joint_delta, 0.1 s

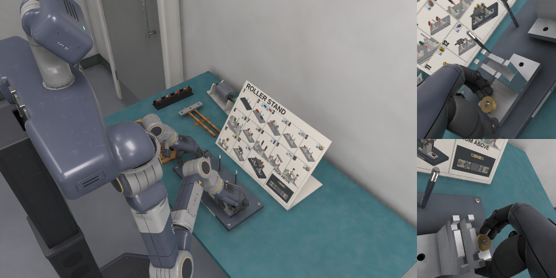R joints 85 23 -122 107 -17 -87 79, 395 -202 57, -1 0 -100, 77 -63 0, 38, tips 14 20 124, 24 74 125, 6 73 125, -10 41 65, -22 39 59. L joints 39 -14 -53 105 -3 -60 -14, 395 51 52, 0 0 -100, -91 40 0, 36, tips 12 -23 124, 24 -74 125, 6 -74 125, -10 -41 61, -22 -40 55. Torso joints 736. Base. Camera -108 -733 1130, 42 56 -71, 80 -61 0

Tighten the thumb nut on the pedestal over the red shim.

R500500500500500500500499t500501500i500500500m501499500r500500500l500500500 L500500500500500500500501t502501501i500502500m500501500r500502503l501501504 B500500500
